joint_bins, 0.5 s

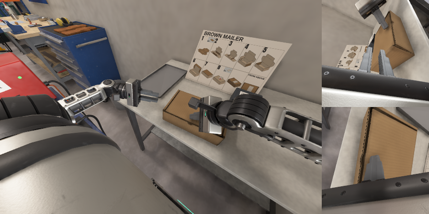R joints 74 20 -86 114 -124 63 -27, 390 94 940, 28 53 -80, 74 41 53, 0. L joints -27 55 18 110 142 -59 12, 364 264 972, 42 -91 -8, -22 -1 -98, 17. Torso joints 414. Base. Head 36 48. Camera 104 46 1285, 54 39 -74, 59 -81 0

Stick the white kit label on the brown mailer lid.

137 140 141 139 146 134 128 70 128 128 128 128 128 128 128 39 128 128 128 128 128 128
